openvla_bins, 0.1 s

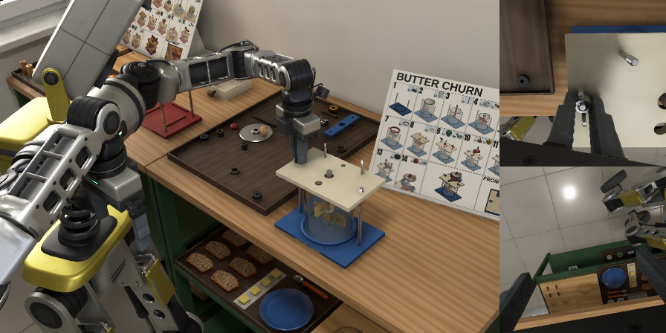R -212 100 989, 7 81 58, -71 -37 60, 110. L 115 -24 1383, 8 81 58, 50 47 -73, 15. Base. Camera 970, -7 -81 -58

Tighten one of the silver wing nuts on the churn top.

128 128 128 128 128 128 255 128 128 128 128 139 136 23 128 128 128
